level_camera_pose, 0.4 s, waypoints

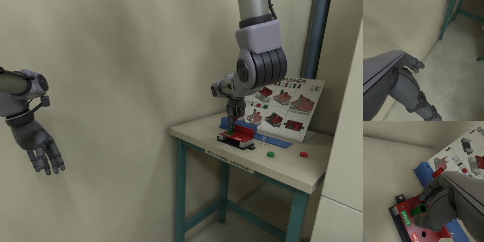R 220 310 946, 1 100 -1, 25 1 97, 32, tips 15 23 124, 23 70 125, 5 70 125, -11 40 66, -27 38 60. L -363 318 566, 40 79 -46, 12 -54 -83, 96, tips 15 12 123, 26 -105 124, 5 -106 125, -16 -106 122, -40 -102 103. Base. Camera 1253, 0 30 95, 100 -1 0
R555578486501600499525501597032t500500500i500500500m500500500r500500500l500500500 L409580392540579454512446417096t500500500i500500500m500500500r500500500l500500500 B500500500

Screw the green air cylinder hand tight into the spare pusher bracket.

R555577486500600499445501584032i500499500m500499500r500501500
